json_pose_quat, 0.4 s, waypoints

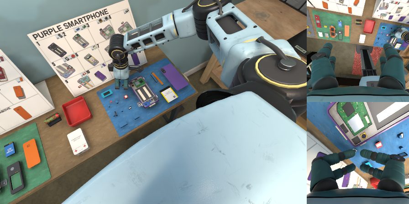R 494 -186 868, 7 9 -99, -76 65 1, 9, tips 19 -13 109, 19 12 109, -19 12 109, -19 -13 109. L 508 172 1317, 0 0 -100, 0 -100 0, 112, tips 19 66 131, 19 -66 131, -19 -66 131, -19 66 131. Base. Head -40 64. Camera 103 -43 1460, 33 -28 -90, -65 -76 0
{"right": {"position": [0.494, -0.186, 0.868], "rotation": [0.050, -0.420, 0.906, 0.027], "gripper": 0.009, "thumb": [0.019, -0.013, 0.109], "index": [0.019, 0.012, 0.109], "middle": [-0.019, 0.012, 0.109], "ring": [-0.019, -0.013, 0.109]}, "left": {"position": [0.508, 0.172, 1.317], "rotation": [0.001, -1.000, 0.000, 0.001], "gripper": 0.112, "thumb": [0.019, 0.066, 0.131], "index": [0.019, -0.066, 0.131], "middle": [-0.019, -0.066, 0.131], "ring": [-0.019, 0.066, 0.131]}, "base": [0.000, 0.000, 0.000], "head": [-0.705, 1.116]}

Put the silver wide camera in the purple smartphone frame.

{"right": {"position": [0.527, -0.178, 0.836], "rotation": [0.052, -0.167, 0.985, 0.008], "gripper": 0.010, "thumb": [0.019, -0.012, 0.109]}, "head": [-0.704, 1.115]}
